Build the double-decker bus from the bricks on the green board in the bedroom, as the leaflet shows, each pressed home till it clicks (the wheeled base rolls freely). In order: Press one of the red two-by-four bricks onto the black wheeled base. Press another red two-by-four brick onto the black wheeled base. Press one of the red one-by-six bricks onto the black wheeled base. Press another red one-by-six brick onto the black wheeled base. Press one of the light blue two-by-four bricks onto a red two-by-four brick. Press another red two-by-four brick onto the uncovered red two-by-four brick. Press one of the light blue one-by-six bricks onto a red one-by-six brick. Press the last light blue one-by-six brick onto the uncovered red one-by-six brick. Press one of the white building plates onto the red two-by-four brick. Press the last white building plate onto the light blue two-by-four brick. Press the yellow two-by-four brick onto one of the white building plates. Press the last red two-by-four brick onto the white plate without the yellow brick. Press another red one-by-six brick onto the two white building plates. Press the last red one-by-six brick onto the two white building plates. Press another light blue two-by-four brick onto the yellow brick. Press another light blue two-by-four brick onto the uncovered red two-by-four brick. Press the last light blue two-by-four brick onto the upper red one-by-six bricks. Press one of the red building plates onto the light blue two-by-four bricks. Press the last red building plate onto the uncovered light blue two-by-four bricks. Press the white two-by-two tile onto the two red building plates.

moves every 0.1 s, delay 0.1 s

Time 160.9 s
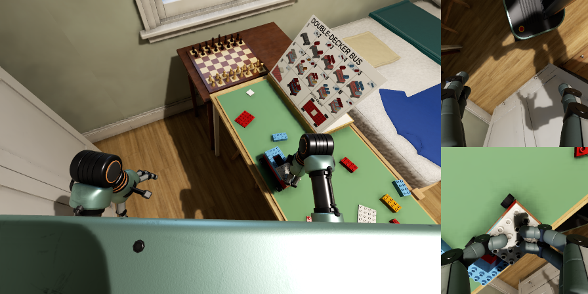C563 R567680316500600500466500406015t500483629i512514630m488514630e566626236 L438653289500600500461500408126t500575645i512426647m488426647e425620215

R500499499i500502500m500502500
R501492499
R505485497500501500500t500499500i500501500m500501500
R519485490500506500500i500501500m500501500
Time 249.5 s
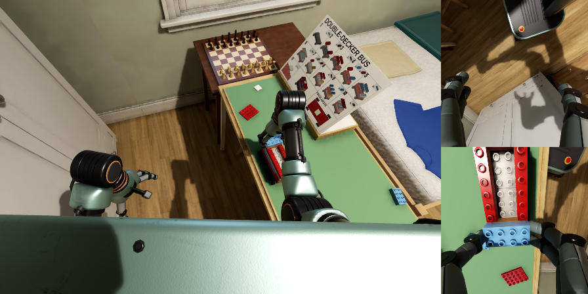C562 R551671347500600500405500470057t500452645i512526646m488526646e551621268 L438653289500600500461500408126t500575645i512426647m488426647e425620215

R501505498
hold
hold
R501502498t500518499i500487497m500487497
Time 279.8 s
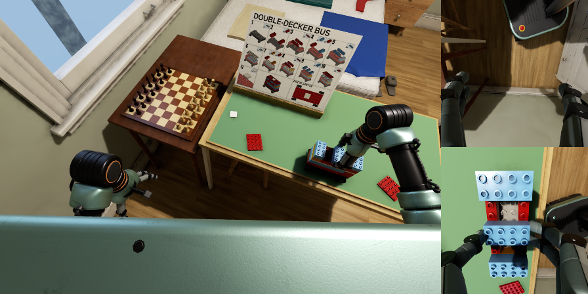C563 R606659324501600500467501406058t500452645i512527646m488526646e610609245 L438653289500600500461500408126t500575645i512426647m488426647e424620215

R500499499t500497500i500502500m500502500
R500496499t500497500i500503500m500503500
R500490499t500493500i500512500m500512500
R500484499i500517500m500517500
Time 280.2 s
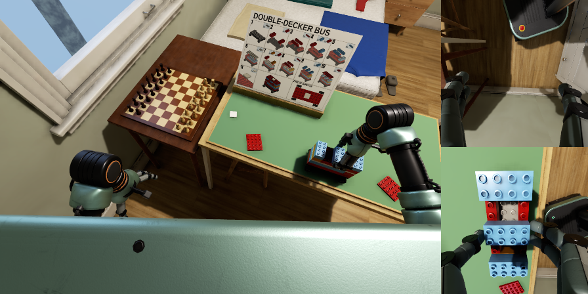C563 R605659324501600500467500406063t500449645i512530647m488529646e610609245 L438653289500600500461500408126t500575645i512426647m488426647e424620215

R499480499t500498500i500514500
R499479499t500503500m500509500
R500481499t500506501
R500488499t500507501
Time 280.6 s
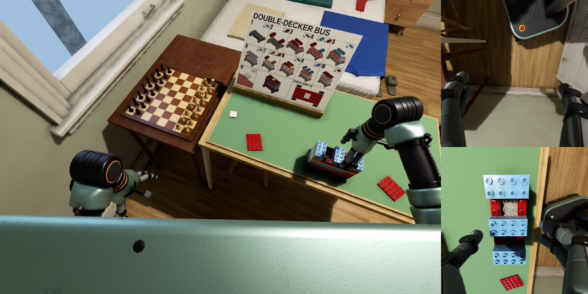C563 R606651324501600500467500406082t500446645i512545647m488545646e614605246 L437653289500600500461500408126t500575645i512426647m488426647e424620215

Rt500506500
R499498499t500504500
hold
hold
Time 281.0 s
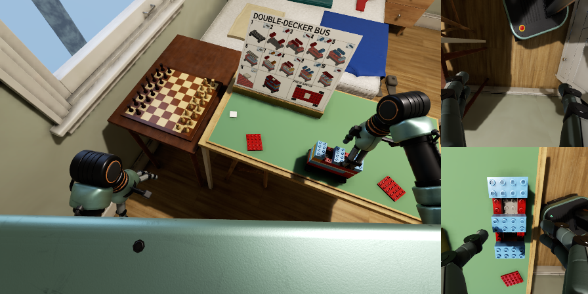C563 R606649324501600500467500405076t500452645i512546647m488545646e614605246 L437653289500600500461500408126t500575645i512426647m488426647e424620215

Rt500496501i500505501m500505501
Rt500488502i500514502m500514502
Rt500479501i500518501m500521501
Rt500477499i500523499m500520500
Rt500483498m500516498
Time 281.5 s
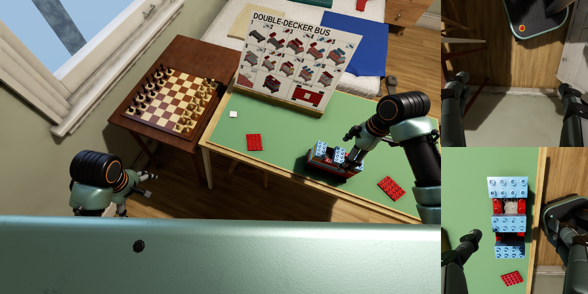C563 R605649324501600500467500405113t500434647i512563648m488564648e614605246 L438653289500600500461500408126t500575645i512426647m488426647e424620215

Ri500511498
Ri500504499m500505499
hold
R500498499t500505500i500496500m500495500
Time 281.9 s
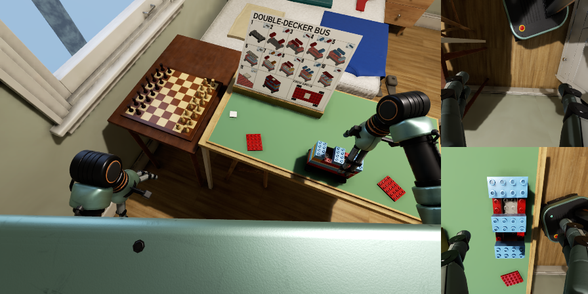C563 R605649324501600500467500405126t500425645i512574647m488573646e614605246 L438653289500600500461500408126t500575645i512426647m488426647e424620215

R504495500500503500500t500513500i500488500m500488500
R510491501500507500500i500488500m500488500
R521491503500513500500t500510500i500489500m500489500
R531493503501519500500t500507500i500489500m500489500
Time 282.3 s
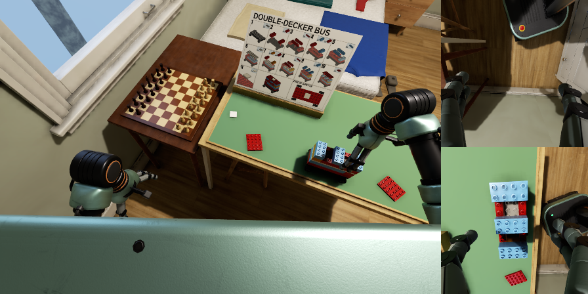C563 R608647324501600500461500408108t500437646i512562647m488562647e616603247 L438653289500600500461500408126t500575645i512426647m488426647e424620215

R536497501501523500500t500506500i500489500m500489500
R538500499500524500500t500505500i500489500m500489500
R537502497500525500500t500506500i500489499m500489498
R536503495500525500500t500507500i500489495m500488494
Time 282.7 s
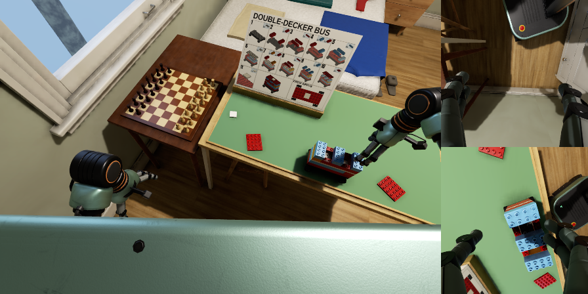C563 R625646325500600500431500428086t500445646i512548647m488548647e625592246 L437653288500600500461500408126t500575645i512426647m488426647e424620215

R536505492500525500500t500508499i500488490m500488489
R536505490501525500500t500509499i500487485m500487486
R535506488501525499500t500509496i500489488m500489489
R534506486500525499500t500509493i500490493m500490494
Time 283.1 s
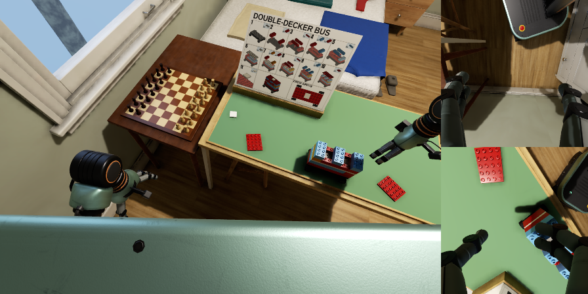C563 R638649322500600500412500453063t500453645i512534635m488533635e629586243 L437653288500600500461500408126t500575645i512426647m488426647e424620215

R532507484500525500500t500509489i500490498m500490498
R531508482500524500500t500512487i500488499m500488499
R530509480500524500500t500510491i500494500m500494500
R530510478500524500500t500508495i500495500m500495500
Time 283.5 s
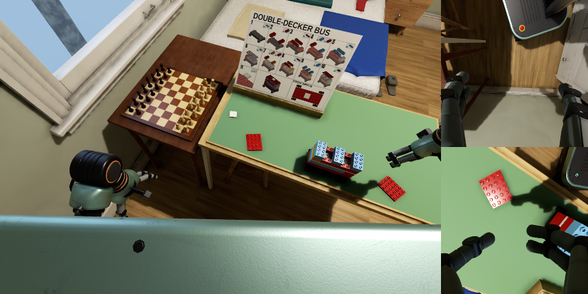C563 R652652315500600499401500487037t500467633i512522631m488521631e633578240 L437653289500600500461500408126t500575645i512426647m488426647e424620215

R529512476501524500500t500506498i500496500m500497500
R527517475501522499500t500506500
R518530481500516499500t500508500
R508543490500508500500i500499500
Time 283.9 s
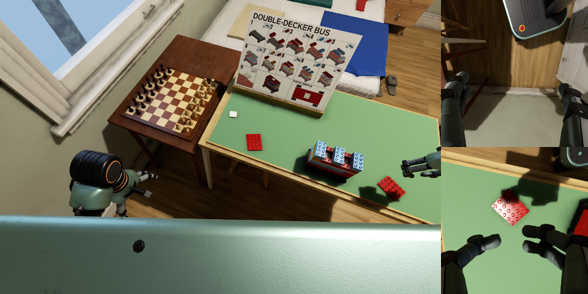C563 R664659306500600500402500519026t500475629i512517631m488517631e636572237 L437653289500600500461500408126t500575645i512426647m488426647e424620215

R500547497t500505500
R498543499t500500499i500499500m500499500
R498532500t500502499i500497499m500497499
R498520500t500501500i500499500m500499500
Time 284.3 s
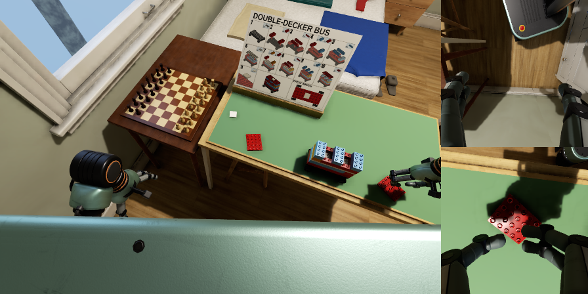C563 R664678305499600500403499523020t500480629i512517631m488517631e628589240 L437653289500600500461500408126t500575645i512426647m488426647e424620215

R499509500t500504499i500498499m500498499
Rt500502500i500502500m500502500
hold
Rt500500501m500502501
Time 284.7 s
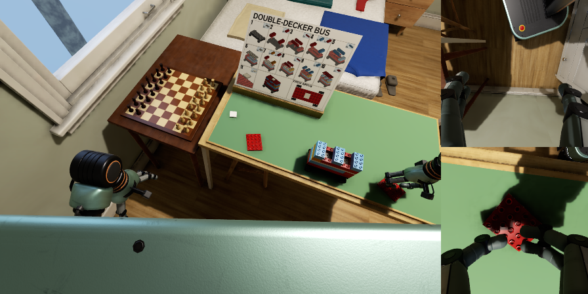C563 R665681305500600500403500523017t500482629i512516630m488516630e625593243 L437653289500600500461500408126t500575645i512426647m488426647e424620215

R499499499
R498503498
R498508498
R498509498
R499506499
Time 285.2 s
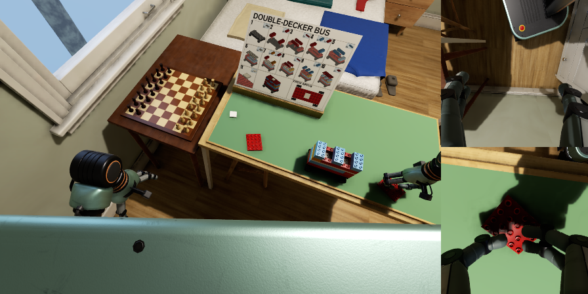C563 R664684305500600500403500523018t500482630i512517630m488517631e623595244 L437653289500600500461500408126t500575645i512426647m488426647e424620215

R500504500
R499504500
R499503499
hold
